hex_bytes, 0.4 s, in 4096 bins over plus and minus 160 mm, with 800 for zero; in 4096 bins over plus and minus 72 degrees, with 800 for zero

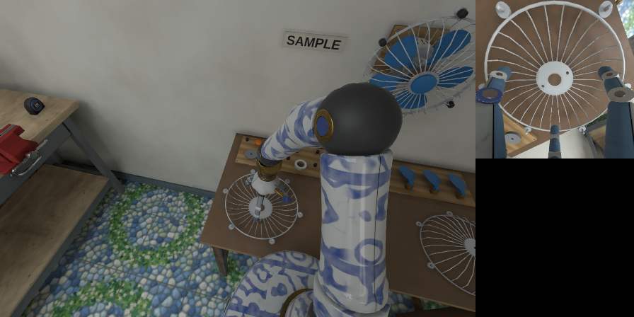R 91 705 382, 0 100 -1, -99 0 -17, 142, tips 0 -82 147, 71 41 147, -71 41 147. Base. Camera 1548, 0 78 62, 100 0 0

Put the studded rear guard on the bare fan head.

7F9806818800800800000800800800800800800800800800800800800
